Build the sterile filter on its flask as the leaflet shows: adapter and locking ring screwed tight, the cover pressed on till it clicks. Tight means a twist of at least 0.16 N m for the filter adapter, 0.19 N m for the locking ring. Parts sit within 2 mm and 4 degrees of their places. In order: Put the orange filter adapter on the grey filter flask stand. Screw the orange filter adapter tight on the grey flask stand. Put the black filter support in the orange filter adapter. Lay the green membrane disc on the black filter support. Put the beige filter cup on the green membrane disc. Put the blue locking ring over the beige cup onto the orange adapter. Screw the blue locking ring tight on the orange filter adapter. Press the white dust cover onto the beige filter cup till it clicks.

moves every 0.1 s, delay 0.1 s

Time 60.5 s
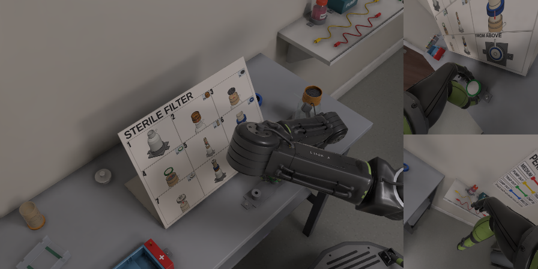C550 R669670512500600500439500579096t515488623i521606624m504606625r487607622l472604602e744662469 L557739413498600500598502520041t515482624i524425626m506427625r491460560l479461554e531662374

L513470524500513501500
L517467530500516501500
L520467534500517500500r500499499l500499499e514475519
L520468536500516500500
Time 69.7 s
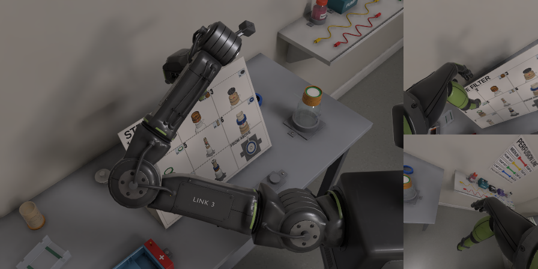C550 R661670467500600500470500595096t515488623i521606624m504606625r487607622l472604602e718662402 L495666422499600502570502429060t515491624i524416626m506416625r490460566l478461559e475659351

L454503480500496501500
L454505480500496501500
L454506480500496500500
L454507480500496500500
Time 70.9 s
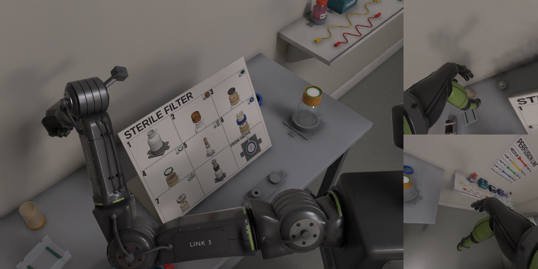C550 R661670467500600500470500595096t515488623i521606624m504606625r487607622l472604602e718662402 L432680395501600500582500443059t515490624i524416626m506416625r490460566l478461559e473685334

L459521483501496501500
L460524483501496501500
L461526484500496501500
L463529485500497501500e501505500
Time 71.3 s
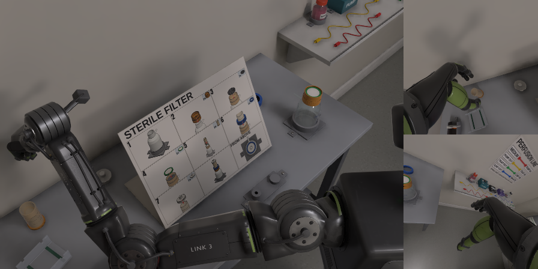C550 R661670467500600500470500595096t515488623i521606624m504606625r487607622l472604602e718662402 L413690387501600500585500448059t515490624i524416626m506416625r490460566l478461559e474687331

L466533487500497501500e501506501
L470537489501497501500
L475538491501498501500
L483535494500498501500
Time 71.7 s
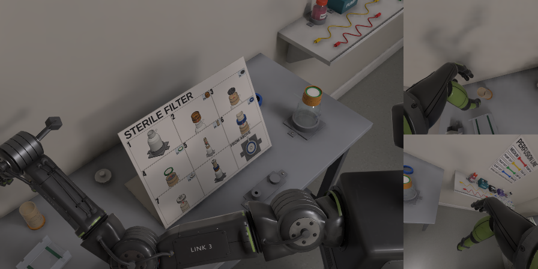C550 R661670467500600500470500595096t515488623i521606624m504606625r487607622l472604602e718662401 L397706381501600500588499452059t515490624i524416626m506416625r490460566l478461559e474689331

L490530497
L496524499501499501500
L499518500
L500510500
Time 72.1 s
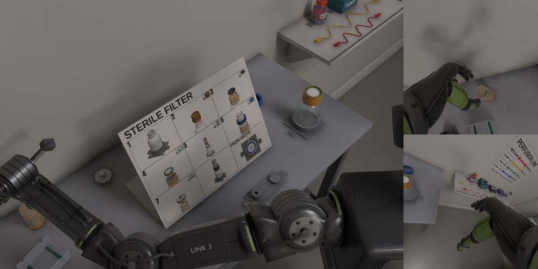C550 R661670467500600500470500595096t515488623i521606624m504606625r487607622l472604602e718662401 L391720378500600500589500454059t515490624i524416626m506416625r490460566l478461559e475691329

hold
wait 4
L502498500
hold
L502498500
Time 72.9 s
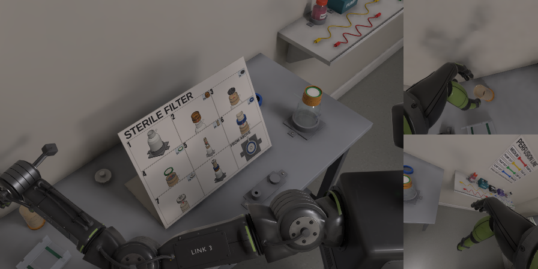C550 R661670467500600500470500595096t515488623i521606624m504606625r487607622l472604602e718662401 L391723378500600500589500454059t515490624i524416626m506416625r490460566l478461559e475692328

hold
hold
L503507500t500499500e501507500
L505516499t500494500i500502500m500503500r500500499
L505521499t500499500i500500499m500501500
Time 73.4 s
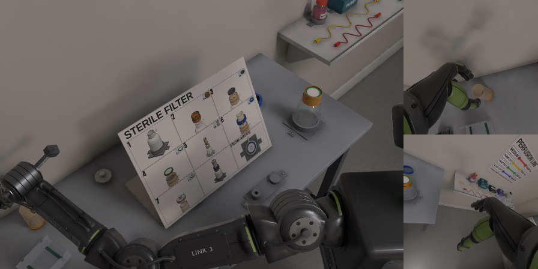C550 R661670467500600500470500595096t515488623i521606624m504606625r487607622l472604602e718662402 L392725379500600500589500454058t515490624i524416626m506416625r490460566l478461559e475694328

L504522499t500494500i500503500m500503500
L502517500t500501500i500501500m500501500r500500501
L501512499m500500501
Lm500499500
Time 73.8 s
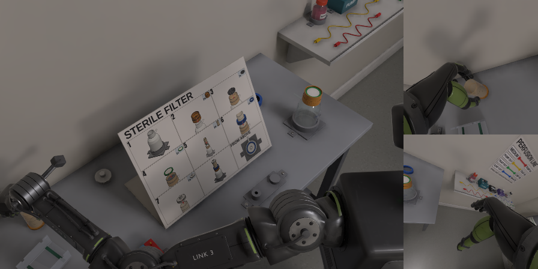C550 R661670467500600500470500595096t515488623i521606624m504606625r487607622l472604602e718662402 L393734378500600500589500454052t515486624i524419625m506419625r490460566l478461559e477698326

L501500500
Lt500501500
Lt500495500i500505500m500505500
hold
Lt500495500i500505500m500505500
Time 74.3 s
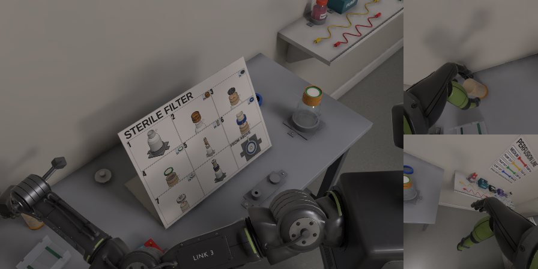C550 R661670467500600500470500595096t515488623i521606624m504606625r487607622l472604602e718662402 L393735378500600500589500454052t515487624i524420625m506419625r490460567l478461559e477698326

Lt500496500i500505500m500505500
Lt500496500i500505500m500505500
Lt500496500i500505500m500505500
Lt500496500i500505500m500505500
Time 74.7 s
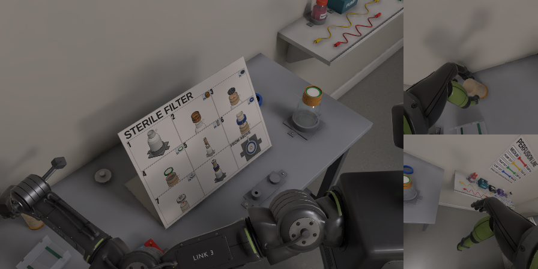C550 R661670467500600500470500595096t515488623i521606624m504606625r487607622l472604602e718662402 L393735378500600500589500454039t515481624i524427625m506427625r490460567l478461559e477698326

Lt500501500i500499500m500505500
Lt500495499i500502499m500502499r500500499
Lt501488498i499505499m500503498r500500497l501499498
Lt501483497i499507499m500505498
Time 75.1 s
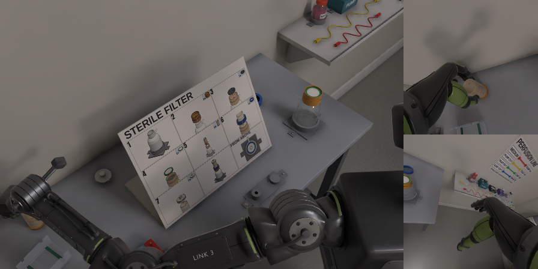C550 R661670467500600500470500595096t515488623i521606624m504606625r487607622l472604602e718662402 L393735378500600500589500454036t515480624i524429625m506429625r490460566l478461559e477698326

Lm500506498r500500497l501500497
Lt501485497i499509499m500508498r500500497l500500498
L502494500t501485496i499509498r500500497l500500498
L502487500t501484497r500500497l500500498
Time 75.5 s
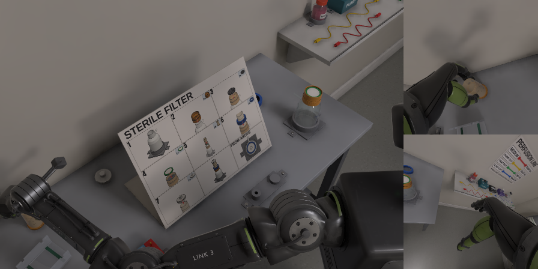C550 R661670467500600500470500595096t515488623i521606624m504606625r487607622l472604602e718662402 L393735378500600500589500454034t515478624i524429626m506429625r490460562l479460556e477698326

L503478502r500500497l500499498
L505471504500501500500t502483496l500499498
L509464509t502482496m499508497r500499497l500499498e496491506
L514459514500502500500l500499498e496491508
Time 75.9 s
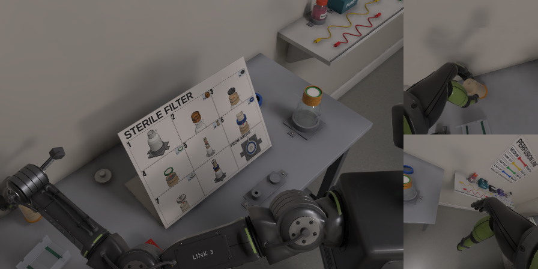C550 R661670467500600500470500595096t515488623i521606624m504606625r487607622l472604602e718662402 L395725380500600500588500453034t515479624i524430625m506430625r490460559l479459553e476696326

L519457521499503500500e495487510
L523459525499503500500i499509498m500508498r499499499l500499499e495485510
L526461528500503500500e495486512
L528464530500504499500
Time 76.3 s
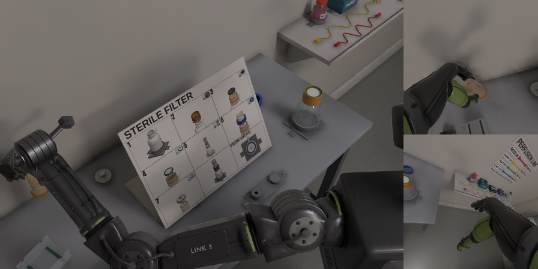C550 R661670467500600500470500595096t515488623i521606624m504606625r487607622l472604602e718662402 L403707390499600500586500450033t515478624i524430625m506430625r490459557l478458551e474691330

L530467532500505499500r500498499
L532470533500506500500
L534473532500505500500
L536474532500505500500
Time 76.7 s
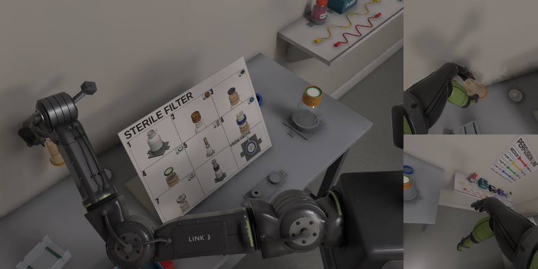C550 R661670467500600500470500595096t515488623i521606624m504606625r487607622l472604602e718662402 L416694404500600500582500443033t515478624i524430625m506430625r490457556l478458551e473684335

L536475532500506500500
L537477532500506499500
L539478531500506499500
L541479530500506500500
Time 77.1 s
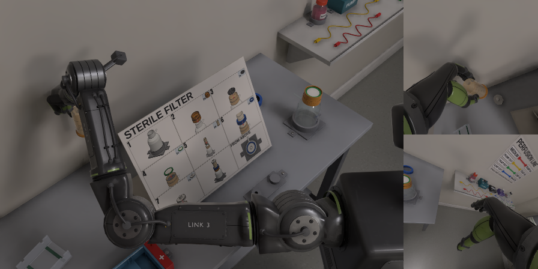C550 R661670467500600500470500595096t515488623i521606624m504606625r487607622l472604602e718662402 L432683419500600500577500436033t515478624i524430625m506430625r490457556l478458551e472676342

L542481529500505500500
L542482528501505500500
L544484527501506500500e504478515
L545485526500506500500e505478517
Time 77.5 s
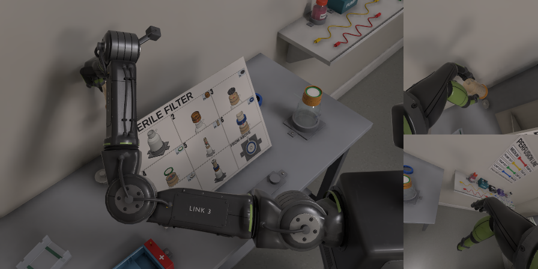C550 R661670467500600500470500595096t515488623i521606624m504606625r487607622l472604602e718662402 L451676433500600500572500430033t515478624i524430625m506430625r490457556l478458551e473668349

L546484524500505500500e506480519
L547487523500505499500e507481520
L548488522500506499500e509480520
L549489521500506500500
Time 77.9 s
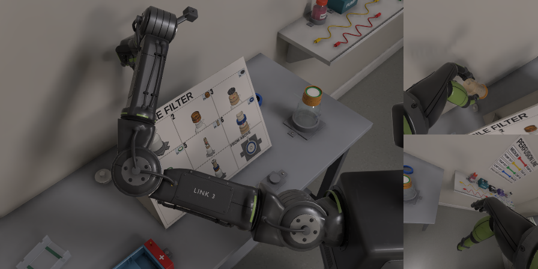C550 R661670467500600500470500595096t515488623i521606624m504606625r487607622l472604602e718662402 L471670444500600500565500424033t515478624i524430625m506430625r490457556l478458551e476658357

L550490519501505500500
L551491517500505500500
L551493516500506500500
L551494515500506499500e515483521
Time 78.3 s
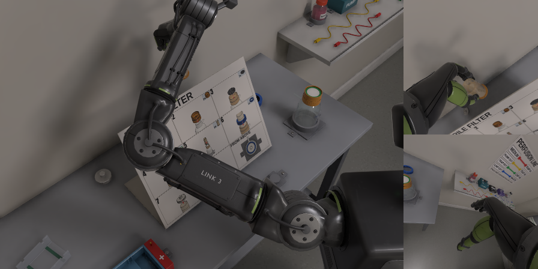C550 R661670467500600500470500595096t515488623i521606624m504606625r487607622l472604602e718662402 L493666453499600500559500419033t515478624i524430625m506430625r490457556l478458551e481650367

L551495514500506499500e516483520
L552496512501506500500e518484522
L553498511501505500500e519486522
L553499510500505500500e521486523
